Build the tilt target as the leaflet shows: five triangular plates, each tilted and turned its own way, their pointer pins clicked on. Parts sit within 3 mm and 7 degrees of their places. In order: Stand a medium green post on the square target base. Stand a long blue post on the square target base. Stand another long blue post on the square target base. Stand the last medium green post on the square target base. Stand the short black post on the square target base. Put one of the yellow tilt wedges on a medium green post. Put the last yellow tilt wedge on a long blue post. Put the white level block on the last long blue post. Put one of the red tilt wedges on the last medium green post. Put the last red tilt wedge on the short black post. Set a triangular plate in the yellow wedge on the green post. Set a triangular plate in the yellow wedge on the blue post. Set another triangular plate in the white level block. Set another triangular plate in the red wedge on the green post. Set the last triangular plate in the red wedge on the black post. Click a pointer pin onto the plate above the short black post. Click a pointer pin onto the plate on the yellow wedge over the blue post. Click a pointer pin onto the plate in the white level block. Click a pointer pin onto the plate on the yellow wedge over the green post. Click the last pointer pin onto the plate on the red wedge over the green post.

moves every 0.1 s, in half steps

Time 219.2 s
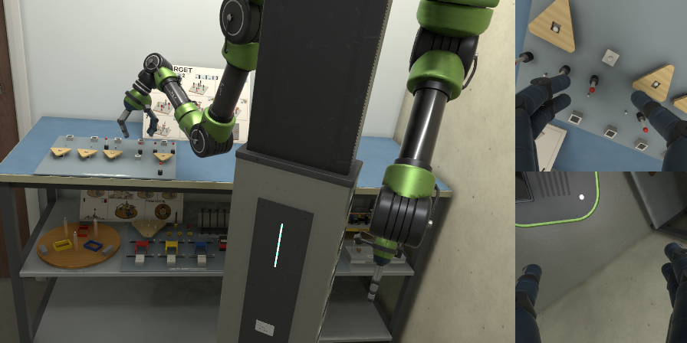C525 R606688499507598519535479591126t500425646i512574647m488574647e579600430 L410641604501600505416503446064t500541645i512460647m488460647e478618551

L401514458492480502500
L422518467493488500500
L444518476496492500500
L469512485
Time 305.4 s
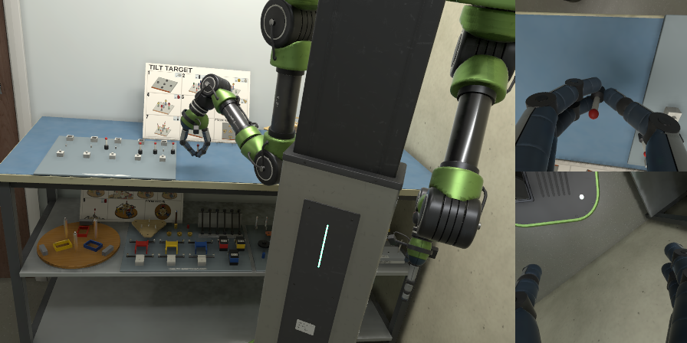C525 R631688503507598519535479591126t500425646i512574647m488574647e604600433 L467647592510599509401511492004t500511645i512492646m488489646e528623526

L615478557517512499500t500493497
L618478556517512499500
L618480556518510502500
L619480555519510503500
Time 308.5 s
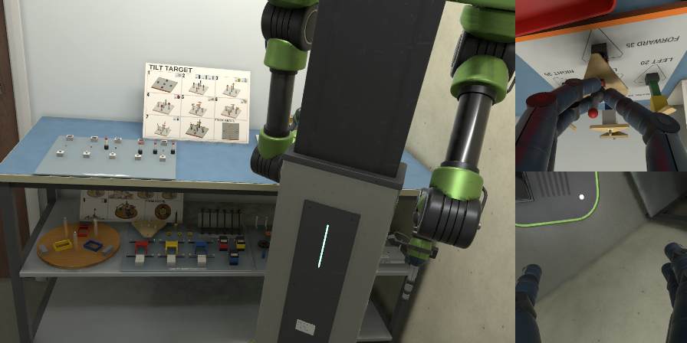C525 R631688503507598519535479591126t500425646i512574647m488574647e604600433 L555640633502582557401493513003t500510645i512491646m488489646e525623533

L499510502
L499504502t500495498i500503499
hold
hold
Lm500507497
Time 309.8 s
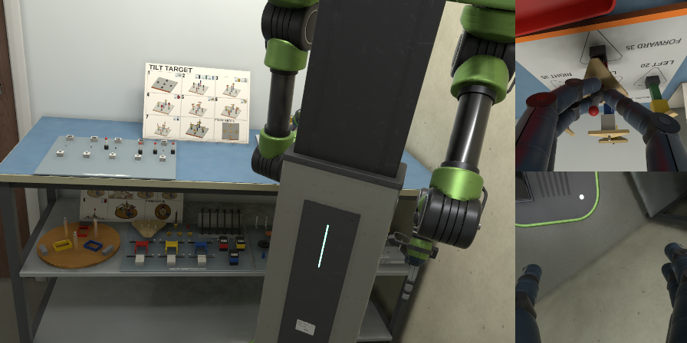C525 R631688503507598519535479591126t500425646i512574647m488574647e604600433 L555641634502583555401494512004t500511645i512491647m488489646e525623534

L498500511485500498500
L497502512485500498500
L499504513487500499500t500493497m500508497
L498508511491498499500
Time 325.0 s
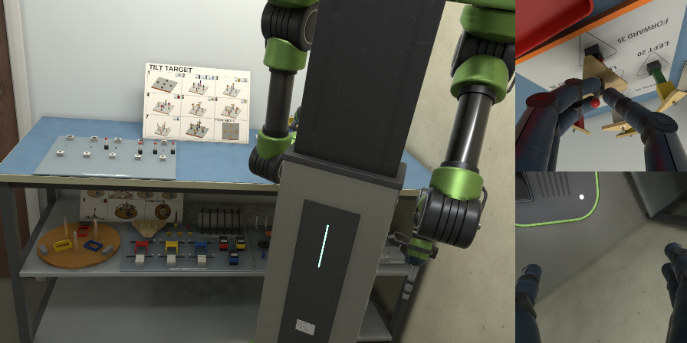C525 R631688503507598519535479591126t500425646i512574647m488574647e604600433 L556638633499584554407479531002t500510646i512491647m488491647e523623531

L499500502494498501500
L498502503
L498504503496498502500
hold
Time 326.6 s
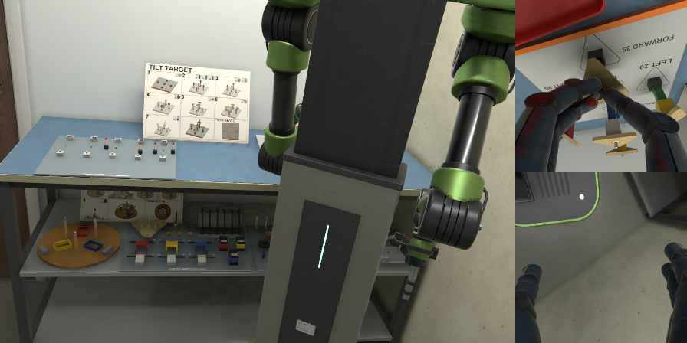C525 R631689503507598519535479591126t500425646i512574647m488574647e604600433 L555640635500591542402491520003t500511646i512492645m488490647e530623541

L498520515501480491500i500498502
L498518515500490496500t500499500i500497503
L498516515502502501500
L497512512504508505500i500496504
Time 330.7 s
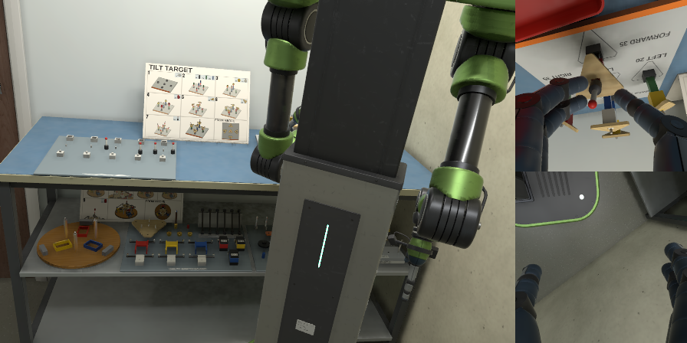C525 R631688503507598519535479591126t500425646i512574647m488574647e604600433 L554638632500583555402488517028t500523645i512478646m488478647e525623533

L490498501
L487498501
L486498503
L487498501
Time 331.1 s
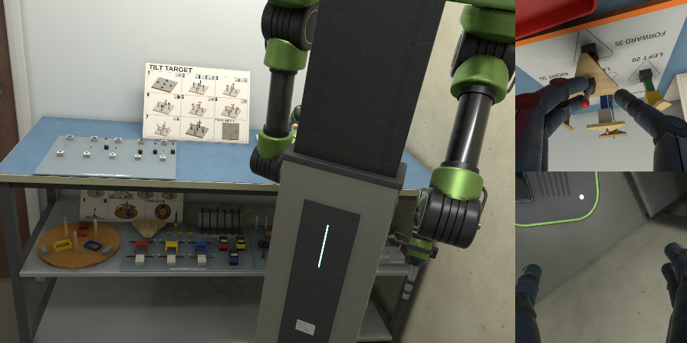C525 R631688503507598519535479591126t500425646i512574647m488574647e604600433 L552638633500583555402488517028t500523645i512478646m488478647e524623532

L490498501
L493500500
hold
L497500501
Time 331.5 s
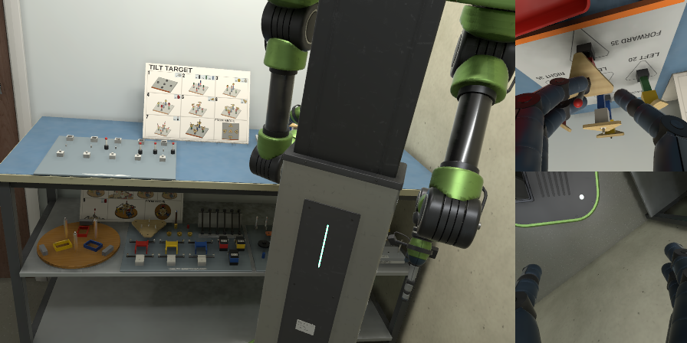C525 R631688503507598519535479591126t500425646i512574647m488574647e604600433 L551638633500583555402488517028t500523645i512478646m488478647e524623532

hold
hold
Lm500501500
hold
L500500500
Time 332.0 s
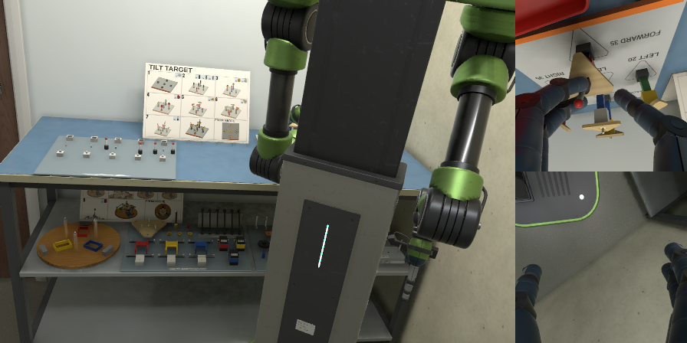C525 R631688503507598519535479591126t500425646i512574647m488574647e604600433 L551638633500583555402488517027t500523645i512478646m488478647e524623532

L499502502
hold
L499502502
L498502506494500498500
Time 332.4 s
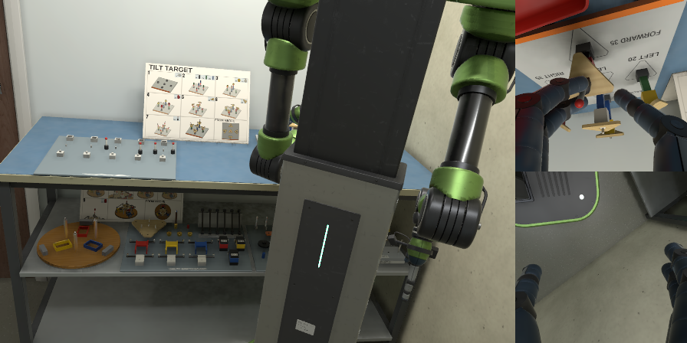C525 R631688503507598519535479591126t500425646i512574647m488574647e604600433 L551638633500583555402488517027t500523645i512478646m488479646e524623532

L498502511489500498500i500500501
L499502513485500498500
L499502513484500499500i500500501
L499504513487500499500m500499501
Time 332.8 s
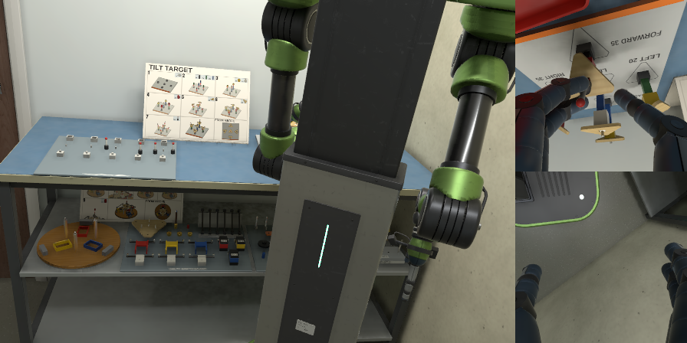C525 R631688503507598519535479591126t500425646i512574647m488574647e604600433 L551638635501586550402490518026t500523645i512479646m488479646e526623536

L500508512
L498512511494498501500m500498501
L499514509
hold
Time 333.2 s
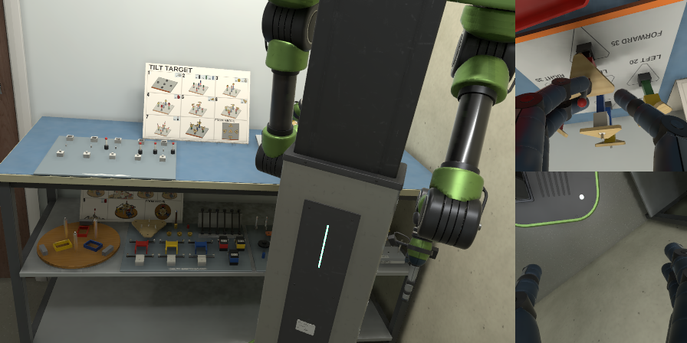C525 R631689503507598519535479591126t500425646i512574647m488574647e604600433 L551638636501589546402492518025t500523645i512480646m488480646e528623539

L498512506497500501500i500498501m500497501
Lm500496502
hold
hold
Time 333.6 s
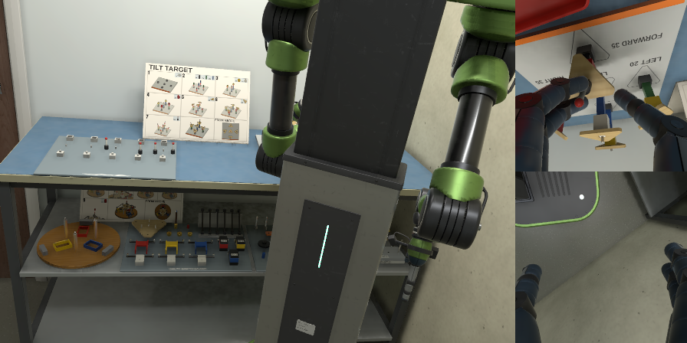C525 R631689503507598519535479591126t500425646i512574647m488574647e604600433 L551639636502590545402492519027t500523645i512478646m488479646e528623539

Lm500497502
Li500499501
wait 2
L499510509i500499501
L500512512
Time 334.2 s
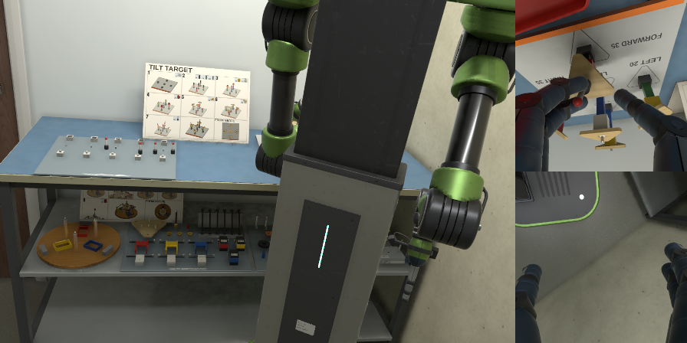C525 R631688503507598519535479591126t500425646i512574647m488574647e604600433 L551639636502590545402492519027t500523645i512478647m488479647e528623539

L500514512
L499516513499498502500
hold
Li500499501
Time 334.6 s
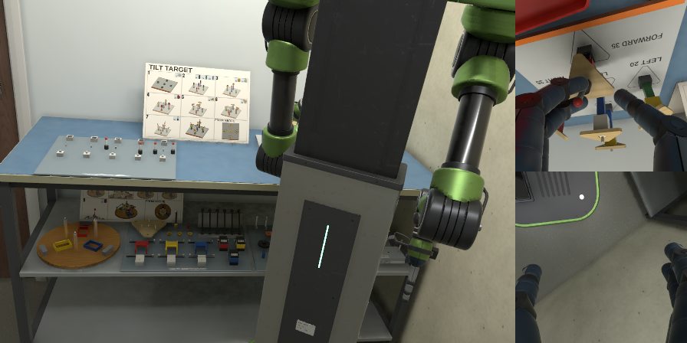C525 R631688503507598520535479591126t500425646i512574647m488574647e604600433 L551639636502590544402493519027t500523645i512478646m488479646e528623539

L498512511502498501500m500496501
L500510507503498502500
L500508504506498502500m500496502
L500504500510498504500
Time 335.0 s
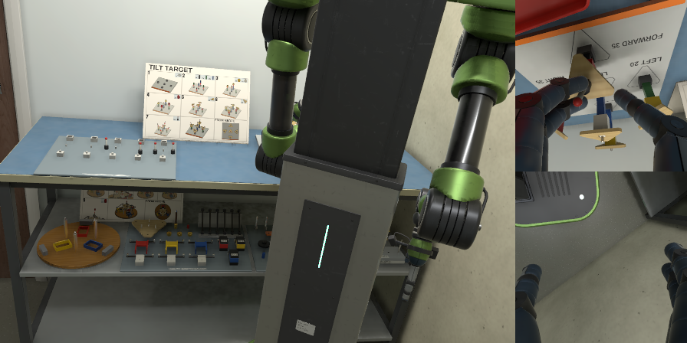C525 R631689503507598519535479591126t500425646i512574647m488574647e604600433 L551639636502589545402493519027t500523645i512478646m488478646e527623538

L500504496514498504500
L501502491517500504500i500500501
L500502488515500502500
L503500488513500501500
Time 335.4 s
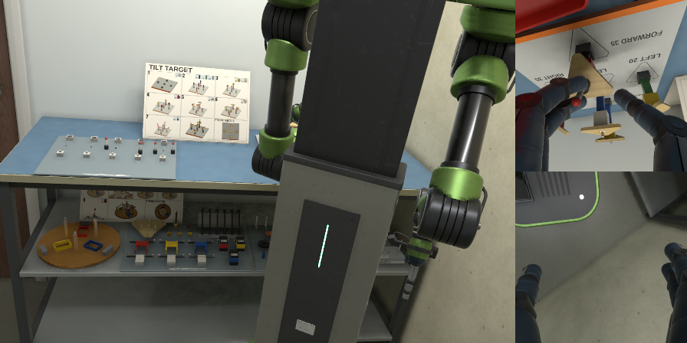C525 R631688503507598519535479591126t500425646i512574647m488574647e604600433 L551639634501585553402489518028t500523645i512477647m488477648e525623534

L506498490i500501500m500498500
L512500493m500499500
L517500496i500501499m500502499
L517502496m500503499
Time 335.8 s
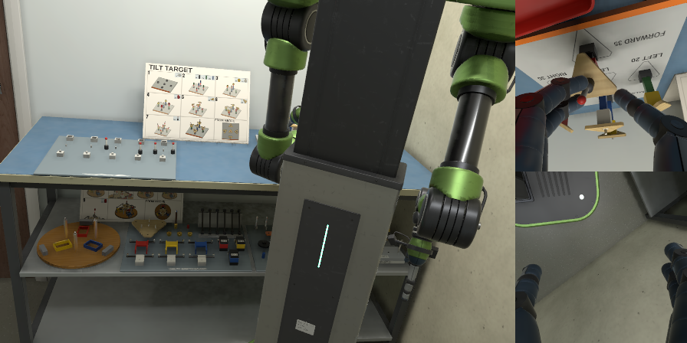C525 R631688503507598519535479591126t500425646i512574647m488574647e604600433 L552639633500583556402488517029t500523645i512478648m488475648e524623532

hold
L507500497
hold
hold
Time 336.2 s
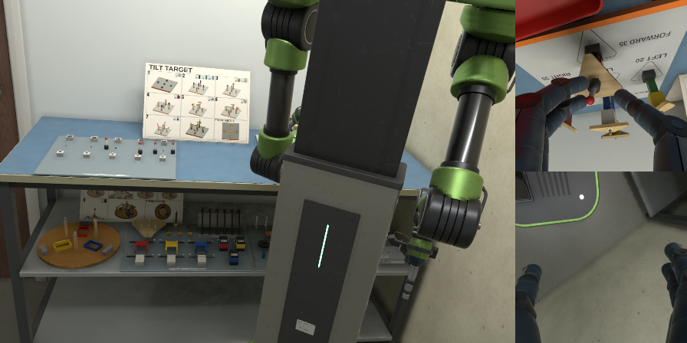C525 R631688503507598519535479591126t500425646i512574647m488574647e604600433 L554639633500583556402488517027t500523645i512479647m488478647e524623533

hold
L500488493
L501476484
L503456469
L498442458t500497501i500503500m500503500
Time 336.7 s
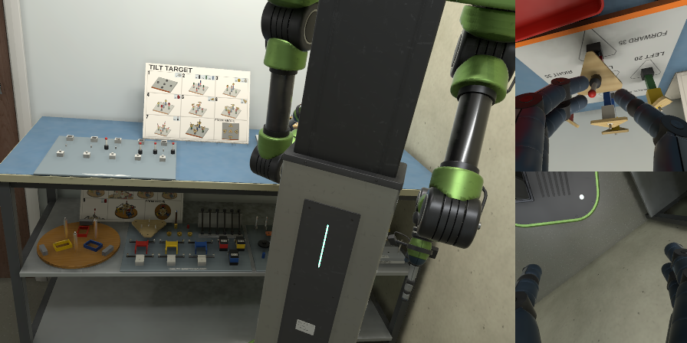C525 R631688503507598519535479591126t500425646i512574647m488574647e604600433 L554636631500583556402488517027t500523645i512479647m488478647e524623532

L467442455498500499500t500496499i500504499m500504499
L430454460497498498500t500498500i500503500m500503500
L395476471493498496500t500495499i500504499m500505499
L376490483490496494500t500500501i500500501m500501500
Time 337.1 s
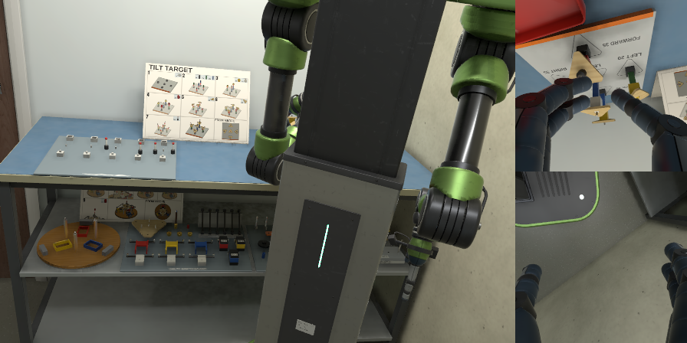C525 R631689503507598519535479591126t500425646i512574647m488574647e604600433 L545627623501584554402490517020t500519645i512482646m488482647e521623527

L367500489487496491500i500499500
L366504491485494490500
L366506491485492490500t500501500m500499500
L367508493487492491500
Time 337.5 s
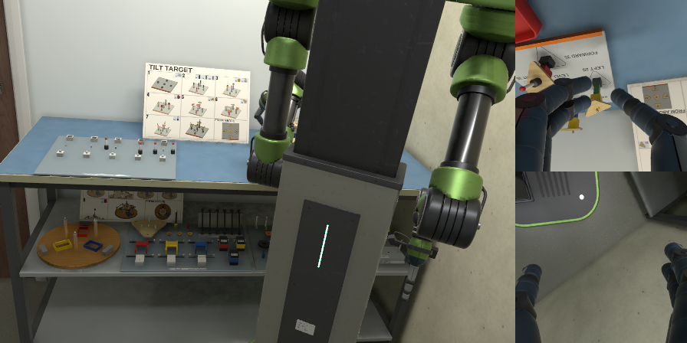C525 R631688503507598519535479591126t500425646i512574647m488574647e604600433 L522627621505588547401498515020t500519646i512481646m488482646e521623520

L366508495487492491500
L366508495487492494500
L366510495487492494500
L366510495487492494500
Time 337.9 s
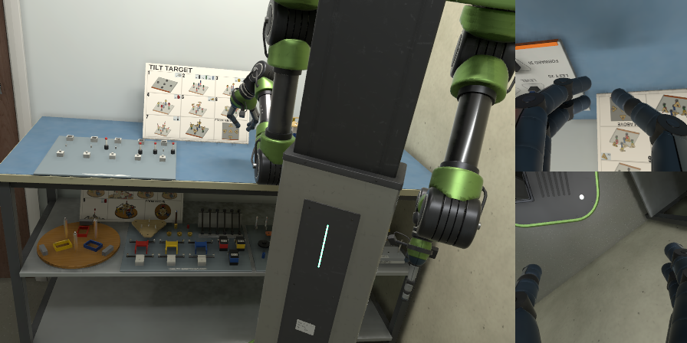C525 R631688503507598519535479591126t500425646i512574647m488574647e604600433 L501629620508591540401504511021t500520646i512481646m488482646e525623524

L366512495486492496500
L365512497486492496500
L365512497485490498500
L365512497485490498500
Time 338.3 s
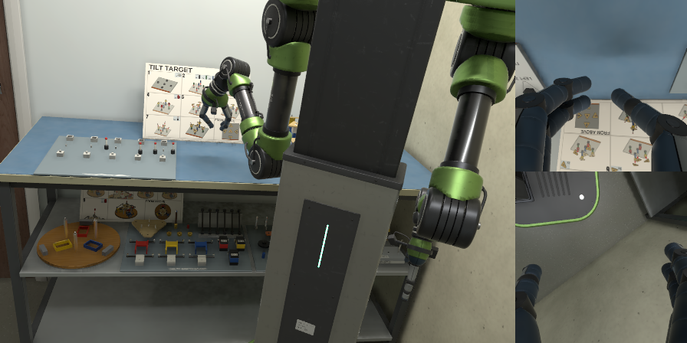C525 R631688503507598519535479591126t500425646i512574647m488574647e604600433 L478631619510594533401509506021t500520646i512481646m488482646e521623536

L367512496485490498500
L367512496487492499500
L367510496486492500500
L368512494486492500500
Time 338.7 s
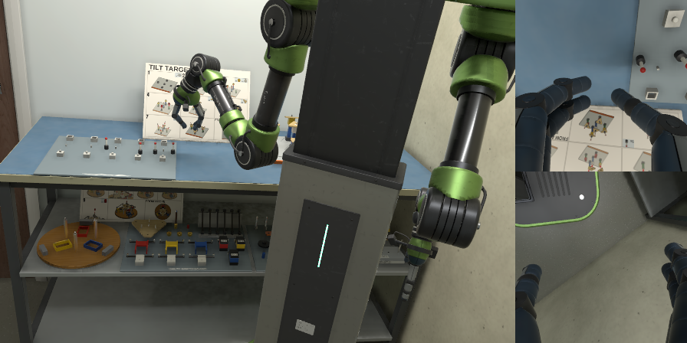C525 R631688503507598519535479591126t500425646i512574647m488574647e604600433 L451634617511596525401511500021t500520646i512481646m488482646e511621547

L368512494483490501500
L368512494483490501500
L369512497485490502500
L370514495485490502500
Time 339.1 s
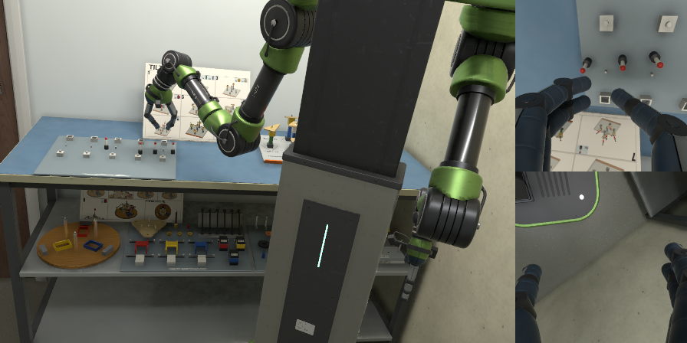C525 R631688503507598519535479591126t500425646i512574647m488574647e604600433 L431636616511598516401512494021t500520646i512481646m488482646e497616556

L370516495483490504500
L368516494483492504500
L370516495483492504500
L373518495485494505500
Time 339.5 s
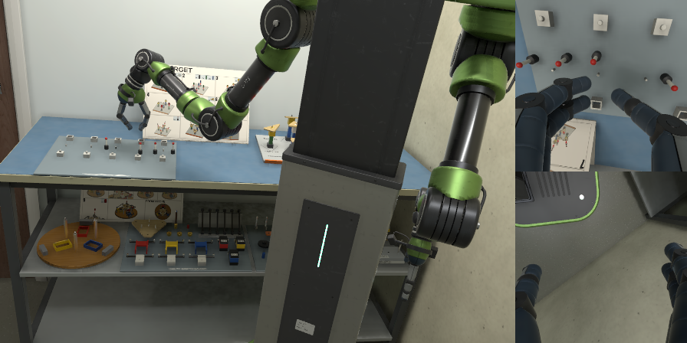C525 R631688503507598519535479591126t500425646i512574647m488574647e604600434 L407639615510599507401511487021t500520646i512481646m488482646e482607564

L382520496490496505500
L394522494494498506500
L419522496
L443522497
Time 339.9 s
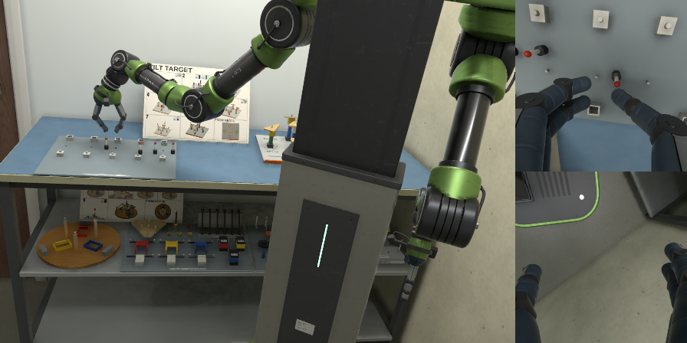C525 R631688503507598519535479591126t500425646i512574647m488574647e604600434 L386643614508600501402508484021t500520646i512481646m488482646e469597568

L469516500
hold
hold
hold
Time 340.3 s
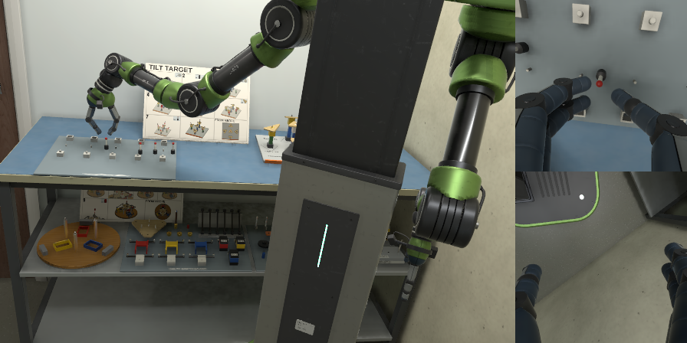C525 R631688503507598519535479591126t500425646i512574647m488574647e604600434 L381646613507600501402508484021t500520646i512481646m488482646e466594569

hold
hold
hold
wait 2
L504510498
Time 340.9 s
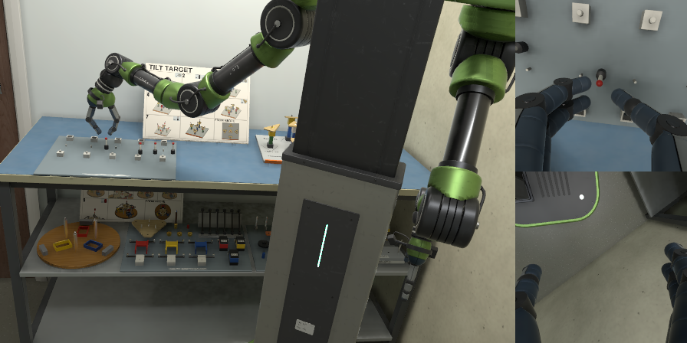C525 R631688503508598519535479591126t500425646i512574647m488574647e604600434 L381646613507600501401507484021t500520646i512481646m488482646e467594569

L502524497
L502542497
L502552497
L503552499
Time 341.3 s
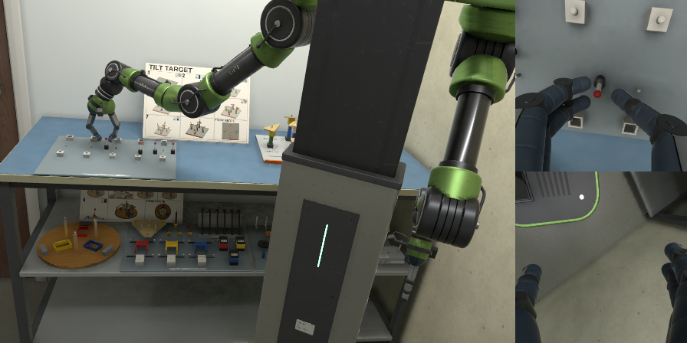C525 R631688503507598519535479591126t500425646i512574647m488574647e604600434 L381652613507600501401507484021t500520646i512481646m488482646e467595569

L503546499
L503532499
L501520498
hold
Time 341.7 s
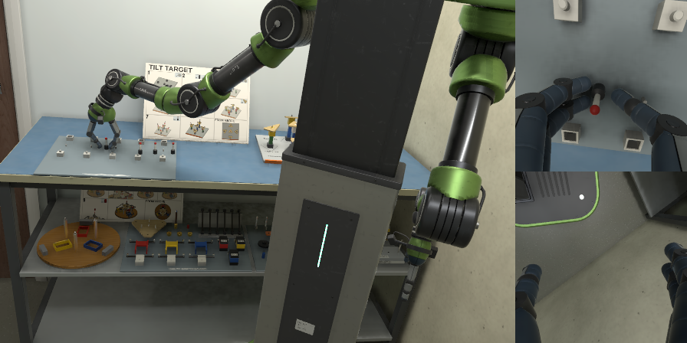C525 R631688503507598519535479591126t500425646i512574647m488574647e604600434 L381659613507600501401507484021t500519645i512481646m488482646e467594569

hold
hold
Lt500496500i500504500m500504500
Lt500495500m500505500
L503498499i500504500
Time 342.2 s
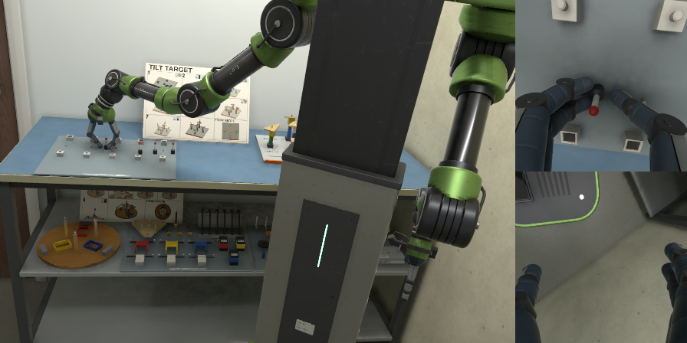C525 R631688503508598519535479591126t500425646i512574647m488574647e604600434 L381659613507600501401507484014t500516645i512484646m488485646e467594569

Lt500495500i500504500m500505500
Lt500495500i500504500m500505500
Li500504500
Lt500499500i500501500m500501500
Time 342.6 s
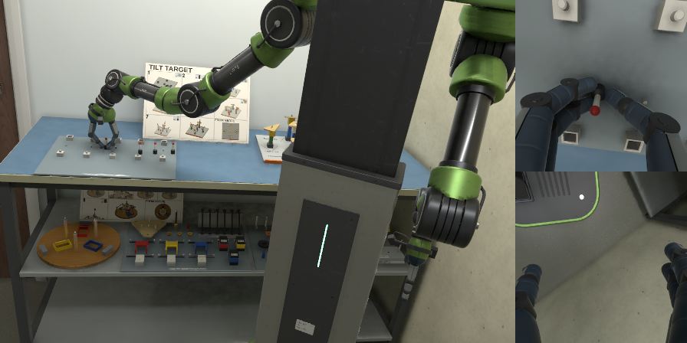C525 R631688503507598519535479591126t500425646i512574647m488574647e604600434 L381659613507600501401507484007t500512646i512487647m488489647e467595569

Lt500494497i500504498m500504498
Lt500489494i500508496m500508496
Lt500488494i500509496m500509496
Lt500489495i500509496
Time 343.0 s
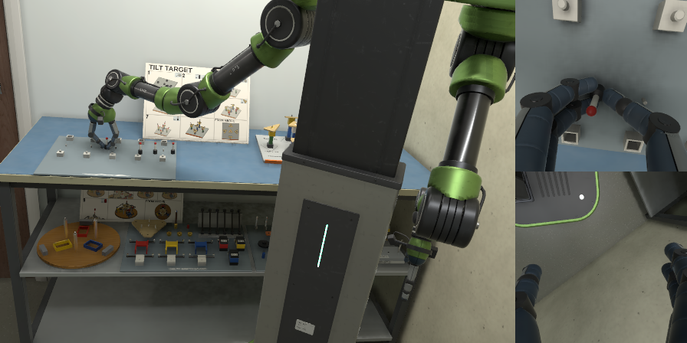C525 R631688503508598519535479591126t500425646i512574647m488574647e604600434 L381659613507600501401507484003t500509644i512488646m488491645e467594569

Lt500489495i500511496m500509497
Lt500488495
Li500512495m500509496
L501496498
